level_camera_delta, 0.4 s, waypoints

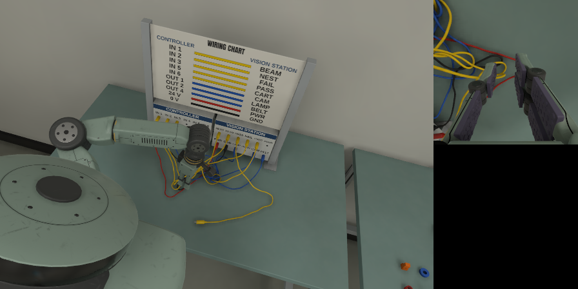R -1 935 639, -11 99 6, -45 1 -89, 24. Base. Camera 1041, 9 75 66, 99 -12 0

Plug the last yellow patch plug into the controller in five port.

R563547388499440499500 B500500500
